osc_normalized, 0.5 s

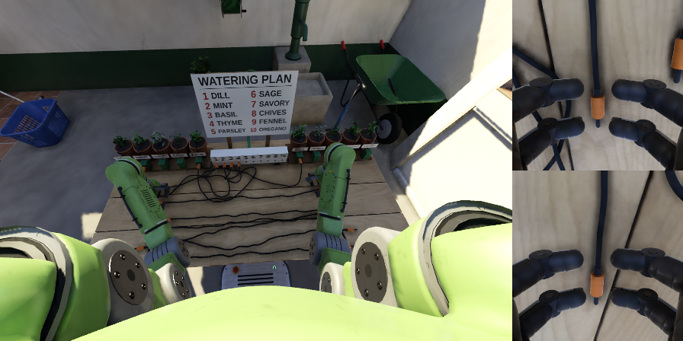R 432 -307 29, 0 0 -100, 97 25 0, 20, tips 18 -18 131, 18 18 131, -18 19 131, -18 -18 131. L 411 399 30, 0 0 -100, -100 7 0, 20, tips 19 18 130, 18 -18 130, -18 -18 130, -18 18 131. Base. Camera 101 -4 748, 53 -3 -85, -6 -100 0

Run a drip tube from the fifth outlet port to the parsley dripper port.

[-0.008, -0.038, -0.036, 0.012, 0.007, -0.079, 0.68, 0.000, 0.000, 0.000, 0.000, 0.000, 0.000, 0.000, 0.000, 0.000, 0.000, 0.000, 0.000, -0.011, -0.025, -0.032, -0.007, 0.001, 0.079, 0.67, 0.000, 0.000, 0.000, 0.000, 0.000, 0.000, 0.000, 0.000, 0.000, 0.000, 0.000, 0.000, 0.000, 0.000, 0.000]
